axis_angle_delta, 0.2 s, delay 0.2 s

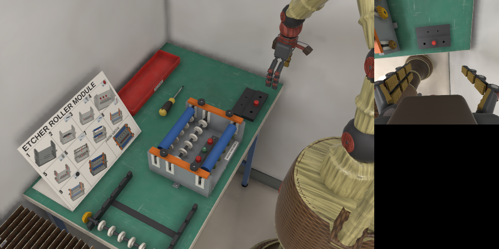R 397 -355 187, 0 0 -100, 0 -100 0, 132. Base. Camera 99 796 1232, 34 -55 -76, -85 -53 0

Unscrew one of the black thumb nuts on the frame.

position: -0.1 0.0 0.0; rotation: -0.26 -0.96 -0.07 0.2; gripper: 13.2
base: 4.3 -2.2 2.7
